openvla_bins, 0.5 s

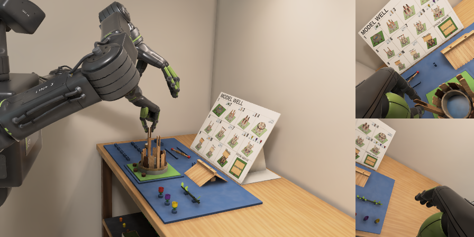R -69 -73 1052, -4 96 26, 99 0 16, 96, tips 15 -12 123, 21 106 124, 4 106 125, -13 107 122, -28 104 102. L -110 41 1477, -4 96 27, -88 9 -46, 0, tips 16 -36 124, 17 -55 126, 6 -45 63, -10 -43 56, -22 -42 51. Base. Camera 601, 4 -96 -26

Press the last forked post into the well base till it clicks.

128 128 128 128 128 128 255 128 128 128 128 128 128 128 128 128 128 128 128 128 128 128 128 134 129 128 128 128 0 128 124 126 129 132 126 128 128 128 128 128 128 128 128 128 128 128 128
